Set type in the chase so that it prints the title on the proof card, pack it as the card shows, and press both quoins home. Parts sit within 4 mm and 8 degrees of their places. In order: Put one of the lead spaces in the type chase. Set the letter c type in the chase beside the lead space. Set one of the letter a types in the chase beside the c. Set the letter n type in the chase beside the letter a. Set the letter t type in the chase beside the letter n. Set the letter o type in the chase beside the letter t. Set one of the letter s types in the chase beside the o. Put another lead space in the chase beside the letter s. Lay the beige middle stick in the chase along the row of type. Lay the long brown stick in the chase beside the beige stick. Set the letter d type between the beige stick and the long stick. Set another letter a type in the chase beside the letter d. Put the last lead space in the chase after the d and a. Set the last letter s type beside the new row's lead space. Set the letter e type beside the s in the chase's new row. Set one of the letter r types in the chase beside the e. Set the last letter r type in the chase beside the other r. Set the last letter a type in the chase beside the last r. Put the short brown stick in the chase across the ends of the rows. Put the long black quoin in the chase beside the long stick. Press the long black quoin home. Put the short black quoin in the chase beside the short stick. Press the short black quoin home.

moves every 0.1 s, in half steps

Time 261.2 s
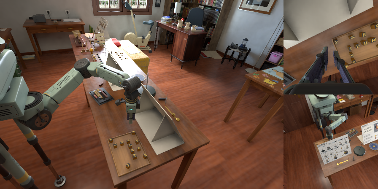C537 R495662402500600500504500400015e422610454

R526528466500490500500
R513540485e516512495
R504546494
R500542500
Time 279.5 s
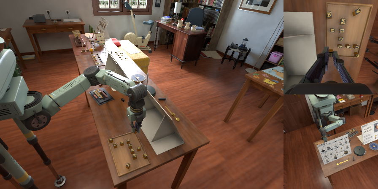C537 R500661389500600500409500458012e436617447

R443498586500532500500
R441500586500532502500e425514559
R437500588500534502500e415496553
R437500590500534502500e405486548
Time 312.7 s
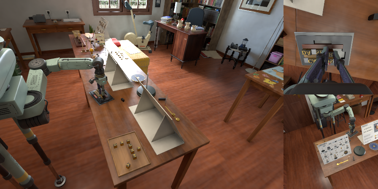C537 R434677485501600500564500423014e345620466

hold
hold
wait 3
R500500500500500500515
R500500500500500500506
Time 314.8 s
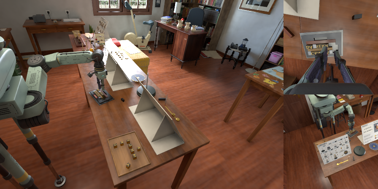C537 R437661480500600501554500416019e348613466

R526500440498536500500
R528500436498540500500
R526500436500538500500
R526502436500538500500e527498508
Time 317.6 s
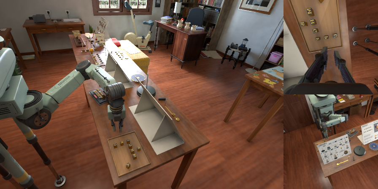C537 R477661385499600500402499481019e423614456

R528500436500538498500
R528500436500536498500e553502457
R528500438500536500500
R528500436500538500500
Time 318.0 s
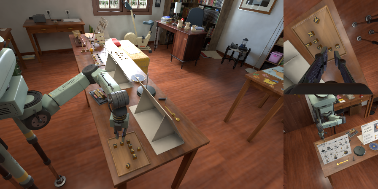C537 R483661372499600500400499508019e435615447

R528502434498538500500e549504451
R528502436498538498500
R526500440500536498500
R525500442500536498500
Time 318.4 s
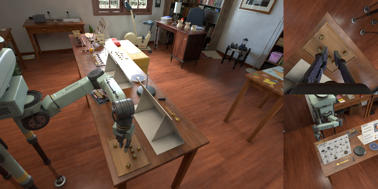C537 R488661360499600500406500533019e446616436

R523502445500532498500e533502454
R521504451500528500500
R516514463498522500500
R511530475498514500500
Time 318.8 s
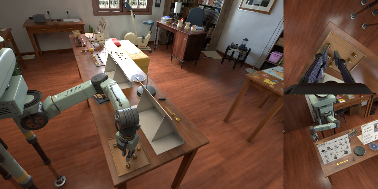C537 R493663348499600500416499555019e452618427

R505540488500506498500
R502542496500502498500e502516504
R500540500
R500534502
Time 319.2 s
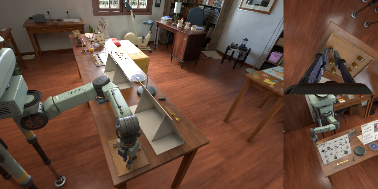C537 R494671347500600500418500557019e453621426

R500526500
R500516500
R500508500
hold
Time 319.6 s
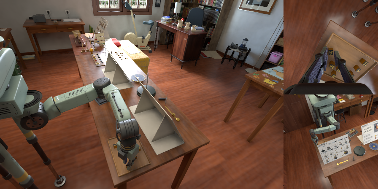C537 R494675347500600500418500557019e454624427

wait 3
R500500500
R502504502
R502508504
R502510504
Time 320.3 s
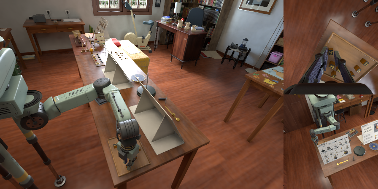C537 R494676347500600500418500557019e454624427

R500510500
R500510500
R500512500
R500510500
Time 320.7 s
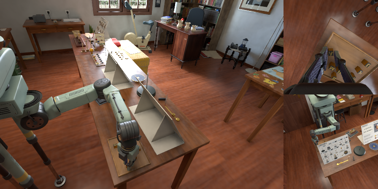C537 R495678347500600500418500557019e454626427

R500508500
R500506500
hold
hold
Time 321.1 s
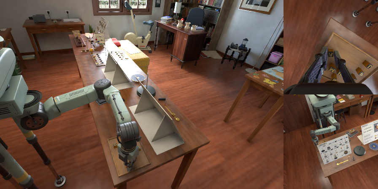C537 R495679347500600500418500557019e454626427

hold
hold
R500500500500500500491
hold
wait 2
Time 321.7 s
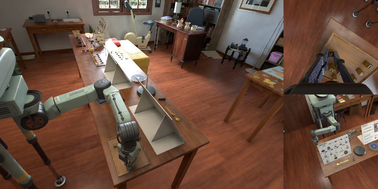C537 R495679347500600500418500557015e454626427

hold
R500500500500500500495
hold
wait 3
R500494500
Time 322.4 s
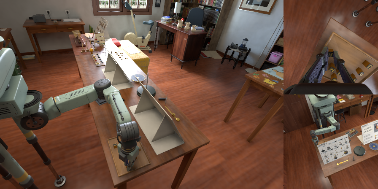C537 R495679347500600500418500557014e454626427

R500484500e498486496
R500472500
R500464500
R500452500
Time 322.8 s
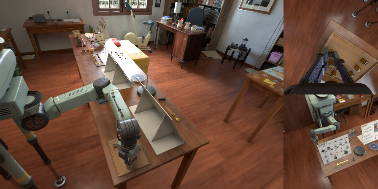C537 R495674347500600500418500557014e453623427

R498446500
R496446506502496500500e494468498
R493450516502490500500
R486468533500480500500
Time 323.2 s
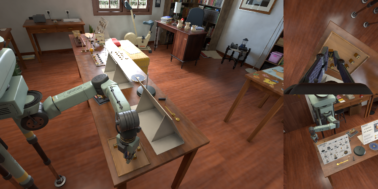C537 R494663349500600500416500554014e452617427

R479486547500470500500e469488542
R476496560500464500500
R474498562500464502500
R474500564500462502500e457492553
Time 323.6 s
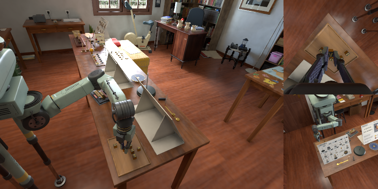C537 R489661360500600500406500533014e444616437

R476502564500462502500
R474500564500462500500
R474500562500462500500e449494545
R474500562500462502500
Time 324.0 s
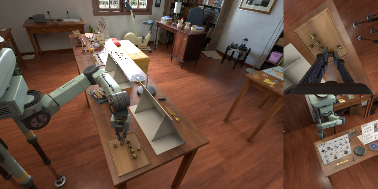C537 R483662374501600500400501505014e434615448

R474500562500462502500
R474500562500462500500
R474500562502462500500e442490536
R474498562502462502500
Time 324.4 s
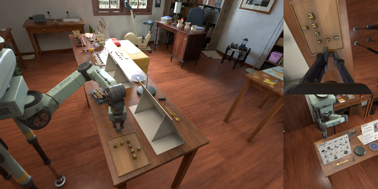C537 R478662387501600500403501477014e422614457

R474498564500462502500
R474500562500464500500e440496532
R472502564500462500500
R474502562500462500500
